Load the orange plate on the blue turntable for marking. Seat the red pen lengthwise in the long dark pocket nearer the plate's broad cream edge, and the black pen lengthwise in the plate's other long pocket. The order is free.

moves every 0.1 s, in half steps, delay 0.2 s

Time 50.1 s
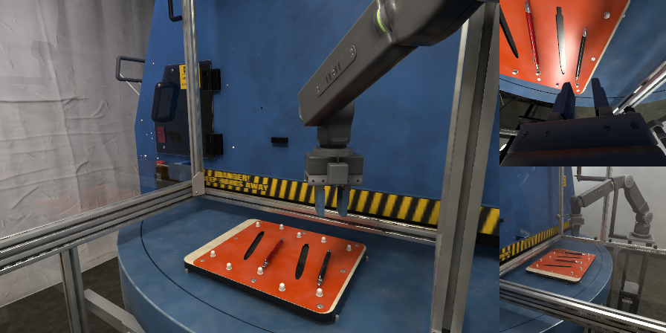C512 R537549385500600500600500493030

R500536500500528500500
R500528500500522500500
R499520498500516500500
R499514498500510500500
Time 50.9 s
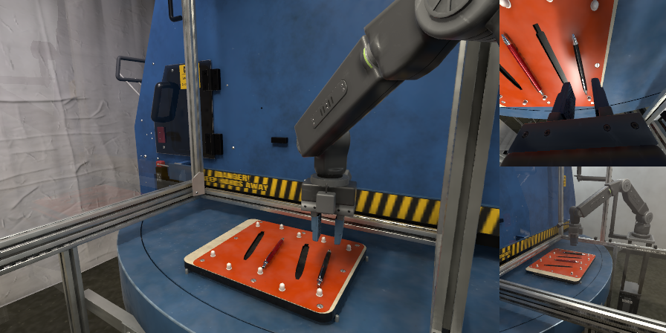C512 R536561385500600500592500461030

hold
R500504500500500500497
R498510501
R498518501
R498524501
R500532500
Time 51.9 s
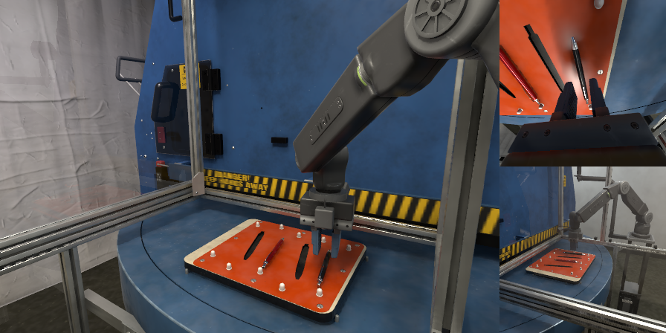C512 R535570386501600500592500461024

R500528500
R500522500
R501514502
hold
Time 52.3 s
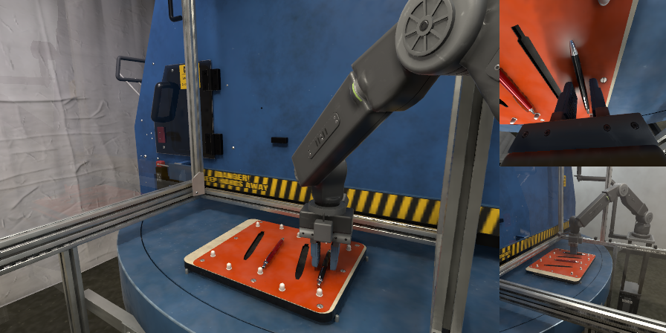C512 R535575386501600500592500461024

hold
R500500500500502500497
hold
hold
R499500498500500500497
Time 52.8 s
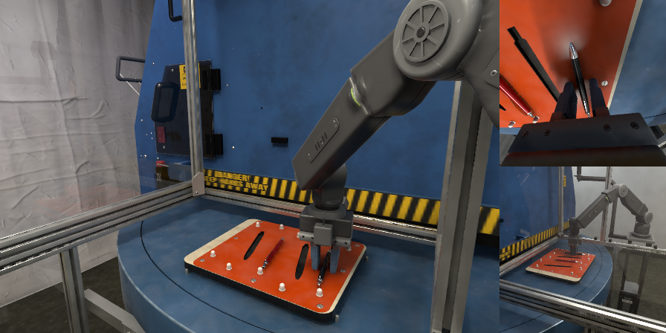C512 R535577386501600500592500461024

hold
R500500500500500500497
hold
R500500500498500501497
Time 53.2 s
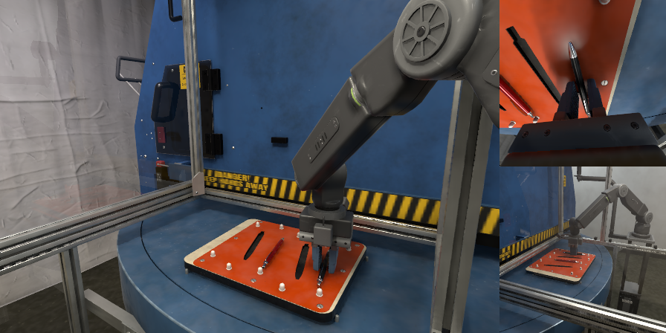C512 R535577386501600500592500460018

hold
R500500500500500500497
hold
R500500500500500500497
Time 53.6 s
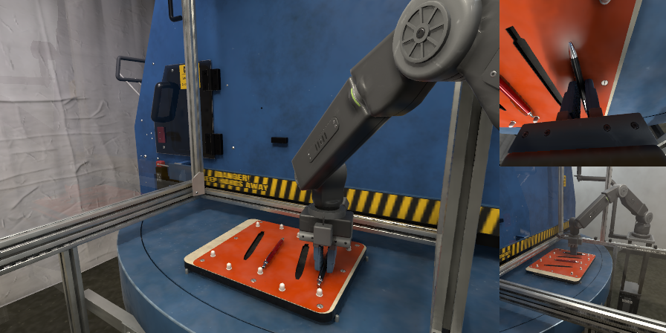C512 R535577386500600499592500460012

hold
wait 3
R500494500500496500500
R500486500500492500500
R500478500500486500500
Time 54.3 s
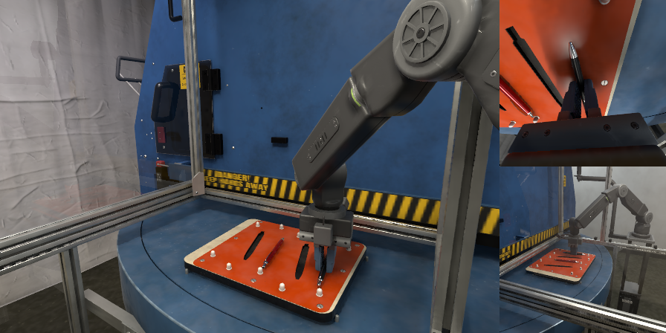C512 R535576386500600500592500461010

R498474501500478500500
R498472501500468500500
R499472503500462500500
R499478503500460500500
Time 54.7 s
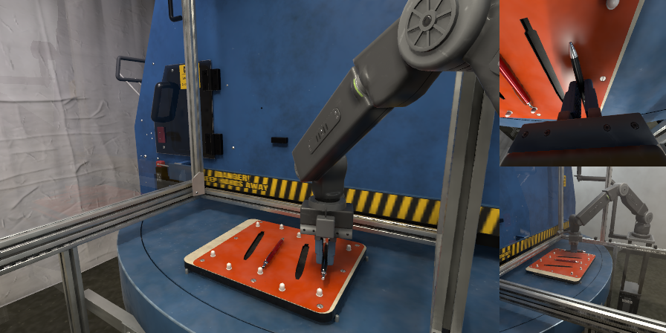C512 R535571386500600500597500476010

R499482503500460500500
R497486503500462500500
R495490504500462500500
R494492502500460500500
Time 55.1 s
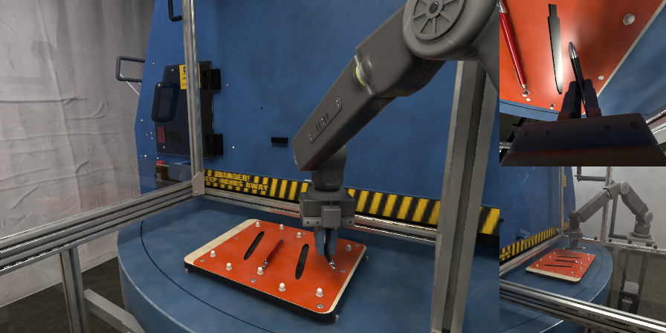C512 R535567386500600500600500501010

R496494501500460500500
R495496504500462500500
R495500504500462500500
R495500504500460500500
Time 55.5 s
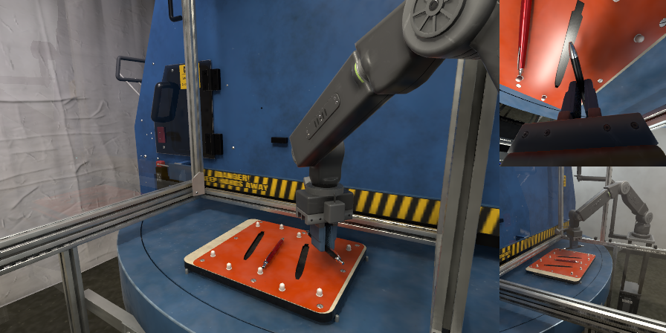C512 R534566387500600500594500533010

R496500506500460500500
R494500507500462500500
R493500505500462500500
R495500504500460500500
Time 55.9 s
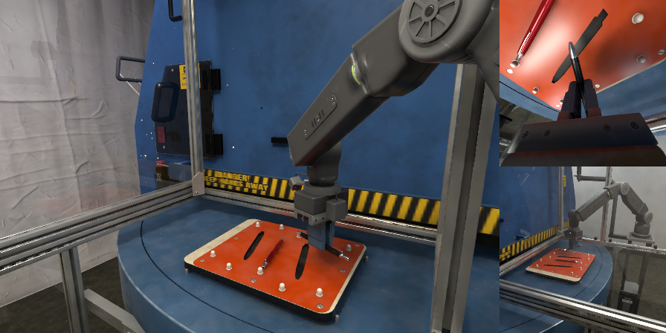C512 R533566388500600500583500556010

R495500504500460500500
R495502504500460500500
R493502505500462500500
R494500507500462500500
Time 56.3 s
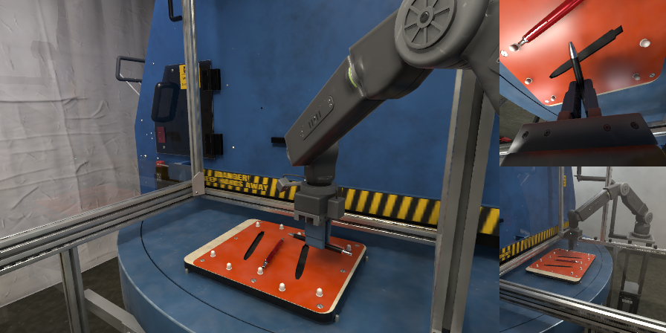C512 R532566389500600500561500579010

R494498507500460500500
R494500507500460500500
R495502504500462500500
R495500504500462500500
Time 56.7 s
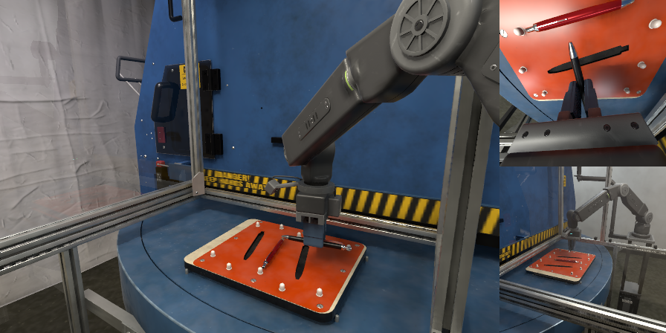C512 R530566390500600500536500593010

R496500506500460500500
R496500506500460500500
R496500506500460500500
R494500507500462500500
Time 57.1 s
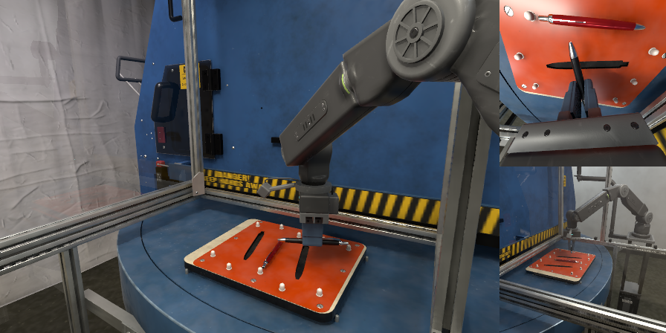C512 R530566391500600500508500600010

R493500505500462500500
R495500504500460500500
R495500504500460500500
R493504505500462500500
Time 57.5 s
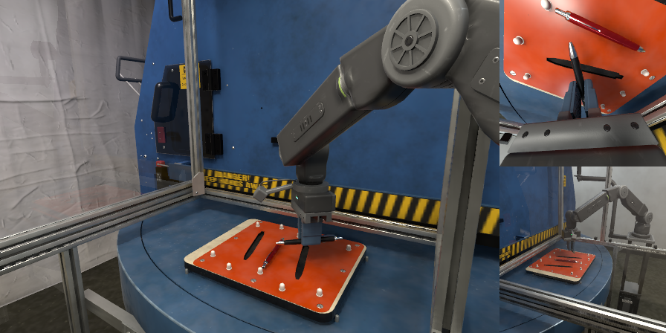C512 R528566393500600500479500598010

R493506505500462500500
R495508504500460500500
R496508506500460500500
R496508506500462500500
